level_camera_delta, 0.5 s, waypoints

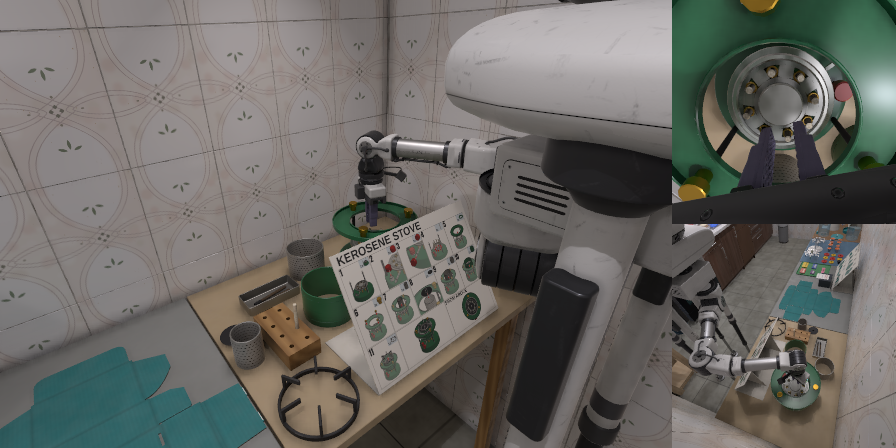R 79 498 990, 0 100 0, 25 0 -97, 21. Base. Camera 671, -2 45 89, 100 5 0

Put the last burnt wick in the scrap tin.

R485500516499567500500
